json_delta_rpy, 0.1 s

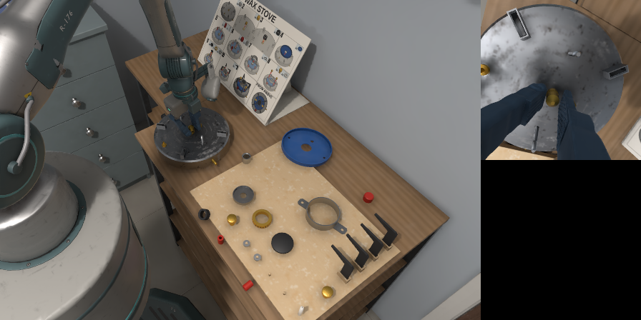R 511 209 64, 11 0 -99, 99 -2 11, 22. Camera 70 -460 893, 43 45 -78, 72 -69 -1

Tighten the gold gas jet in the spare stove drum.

{"arm": {"position": {"x": -0.2, "y": 0.8, "z": 0.2}, "rotation": {"roll": 0.0, "pitch": 0.0, "yaw": 4.1}}}
